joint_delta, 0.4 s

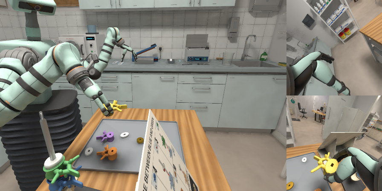R joints -2 65 34 127 88 -126 136, 390 -512 1078, 43 15 -89, 29 -96 -2, 41, tips 12 11 104, 18 65 105, 3 64 105. L joints 65 -15 26 108 42 -160 54, 535 167 1108, 0 0 -100, -100 0 0, 81, tips 13 10 103, 18 -89 104, 3 -90 105. Torso joints 269. Base. Camera 417 -988 1305, 17 91 -37, 98 -19 -1

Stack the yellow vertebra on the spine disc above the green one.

R419573627465609412603485t501513498i500491499m500495499 L500500500500500500500500 B500500500
